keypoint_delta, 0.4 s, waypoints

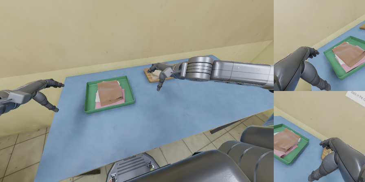R 95 335 368, -29 94 16, -34 -26 90, 96, tips 15 -12 123, 21 106 124, 4 106 126, -13 107 122, -28 102 103. L -340 334 247, 16 95 28, 18 25 -95, 96, tips 16 12 123, 21 -105 124, 4 -106 125, -12 -107 122, -28 -102 103. Base. Camera 557, 1 76 65, 100 -2 0

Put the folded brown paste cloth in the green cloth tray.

R510500490500500500500500500t500500500i500500500m500500500r500500500l500500500 L499500488502500500502500500t500500500i500500500m500500500r500500500l500498498 B500500500
